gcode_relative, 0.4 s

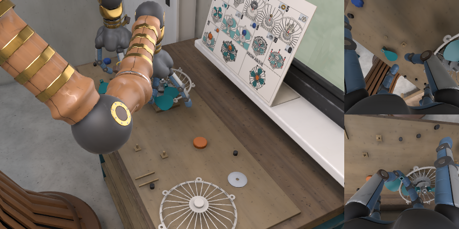R 549 -63 138, 0 5 -100, 66 75 4, 8, tips 0 -13 180, 126 0 173, 0 15 179, -121 0 174. L 507 181 117, -1 6 -100, 100 0 -1, 30, tips 0 25 178, 146 0 158, 0 -25 179, -137 0 165. Base. Camera 230 -881 819, 33 68 -65, 90 -43 0

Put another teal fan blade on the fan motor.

T1 G91 G1 X67.1 Y67.7 Z23.2 A-1.8 B-1.8 C28.6 S0.0
T2 G91 G1 X-44.8 Y54.0 Z-43.5 A0.5 B-0.5 C2.0 S30.1
T2 M100 (ring) -1.5 0.0 -0.6
